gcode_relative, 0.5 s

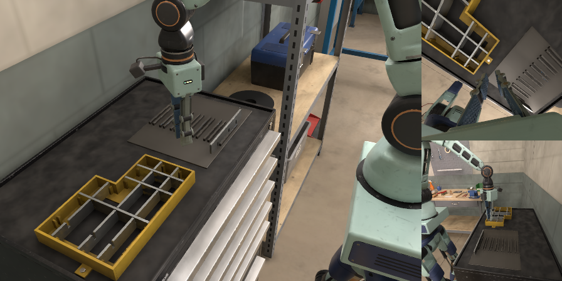R 478 5 94, 0 0 -100, 75 -66 0, 22. Base. Camera 143 624 604, 32 -73 -61, -92 -39 -1

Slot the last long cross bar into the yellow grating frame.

G91 G1 X-28.1 Y-77.3 Z-4.4 A-0.1 B-0.1 C19.6 S22.0
